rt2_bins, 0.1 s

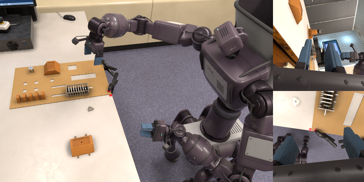R 746 -326 1043, 19 5 -98, 32 -95 2, 94. L 578 63 867, 97 -23 11, -17 -27 95, 29. Camera 869 633 1734, -27 -67 -69, -95 30 8

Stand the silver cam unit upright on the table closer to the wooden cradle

0 136 126 111 130 124 118 0 131 119 118 138 132 139 177
